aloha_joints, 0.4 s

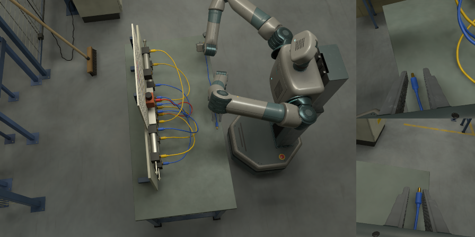R joints 107 53 -133 128 -115 104 -15, 464 -483 913, 3 -71 -71, -100 -2 -2, 26. L joints 105 -10 -125 108 -79 100 8, 462 79 915, 17 75 -64, 98 -21 2, 32. Torso joints 695. Base. Camera 706 783 2715, -1 -38 -93, -99 11 -4
[1.826, -0.169, -2.189, 1.884, -1.386, 1.741, 0.142, 0.25, 1.860, 0.932, -2.318, 2.233, -1.999, 1.816, -0.266, 0.21, 0.695, 0.000, 0.000, 0.000]

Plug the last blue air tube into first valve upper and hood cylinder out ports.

[1.774, -0.171, -2.239, 1.926, -1.478, 1.704, 0.139, 0.25, 1.801, 0.955, -2.352, 2.222, -2.074, 1.780, -0.268, 0.21, 0.695, 0.000, 0.000, 0.000]
